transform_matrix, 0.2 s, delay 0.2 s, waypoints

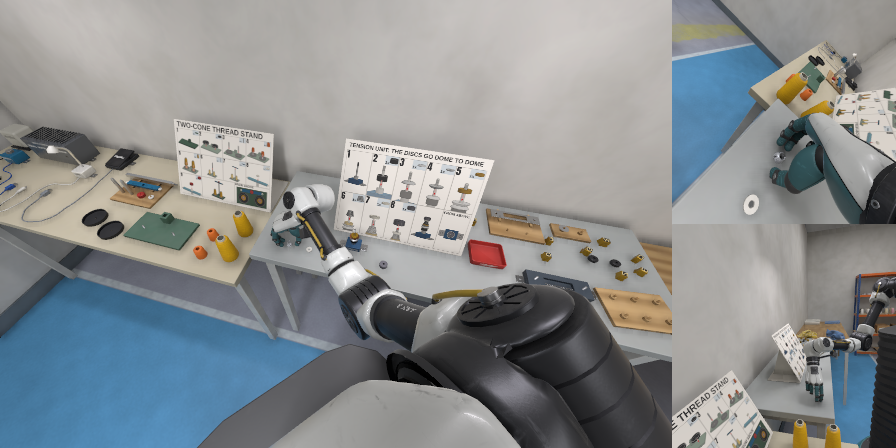R 549 -170 15, 0 0 -100, 62 79 0, 34, tips 15 21 124, 24 70 125, 6 70 125, -10 42 63, -21 39 58. Base. Head -32 50. Camera 58 -44 688, 54 -34 -77, -53 -85 0
matrix: -0.787 0.617 0.000 0.549 0.617 0.787 0.000 -0.170 0.000 0.000 -1.000 0.015; gripper: 0.034; thumb: 0.015 0.021 0.124; index: 0.024 0.070 0.125; middle: 0.006 0.070 0.125; ring: -0.010 0.042 0.063; little: -0.021 0.039 0.058
base: 0.000 0.000 0.000
head: -0.560 0.873

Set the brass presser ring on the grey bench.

matrix: -0.790 0.613 -0.002 0.548 0.613 0.790 -0.003 -0.170 0.000 -0.003 -1.000 0.021; gripper: 0.033; thumb: 0.015 0.023 0.124; ring: -0.010 0.041 0.065; little: -0.021 0.039 0.059
base: 0.000 0.000 0.001
head: -0.556 0.870
